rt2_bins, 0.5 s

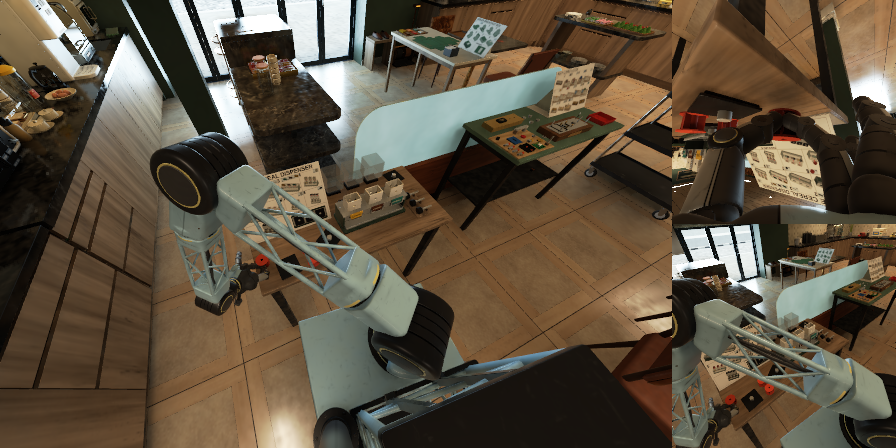R 513 372 49, 63 -36 -69, 55 83 7, 0, tips 0 -14 175, 30 97 175, 0 6 177, -30 104 173. Base. Camera 11 183 937, 57 -18 -80, -30 -96 0

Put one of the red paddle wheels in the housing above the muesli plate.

0 131 117 134 134 135 120 255 128 128 128 128 126 129 128 128 128 128 125 129 128 128 128
